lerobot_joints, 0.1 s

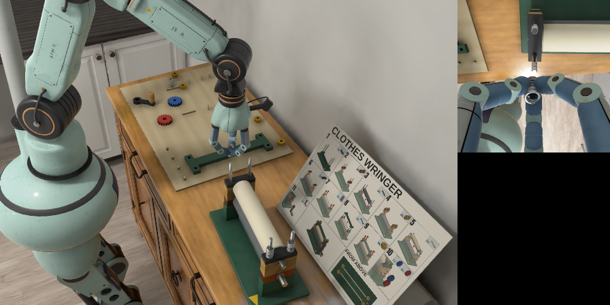R joints 38 14 107 3 57 87, 357 -267 261, 0 1 -100, -59 -81 -1, 5, tips 0 -12 144, 9 3 144, -8 5 144. Torso joints 322. Base. Camera -50 -1070 1061, 33 67 -67, 90 -44 1
{"j1.pos": 37.6, "j2.pos": 13.8, "j3.pos": 107.1, "j4.pos": 3.5, "j5.pos": 56.7, "j6.pos": 86.6, "grip.pos": 3, "thumb_x.pos": 0.0, "thumb_y.pos": -11.7, "thumb_z.pos": 144.3, "index_x.pos": 8.9, "index_y.pos": 3.5, "index_z.pos": 144.1, "middle_x.pos": -8.5, "middle_y.pos": 5.0, "middle_z.pos": 143.7, "t1.pos": 321.5, "forward.pos": 0.0, "left.pos": 0.0, "turn_left.pos": 0.0}

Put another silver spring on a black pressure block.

{"j1.pos": 37.7, "j2.pos": 14.7, "j3.pos": 107.7, "j4.pos": 3.1, "j5.pos": 54.9, "j6.pos": 86.6, "grip.pos": 0, "thumb_x.pos": 0.0, "thumb_y.pos": -5.7, "thumb_z.pos": 141.2, "index_x.pos": 0.8, "index_y.pos": -0.8, "index_z.pos": 139.4, "middle_x.pos": -1.8, "middle_y.pos": 0.1, "middle_z.pos": 139.4, "t1.pos": 321.5, "forward.pos": 0.0, "left.pos": 0.0, "turn_left.pos": 0.0}
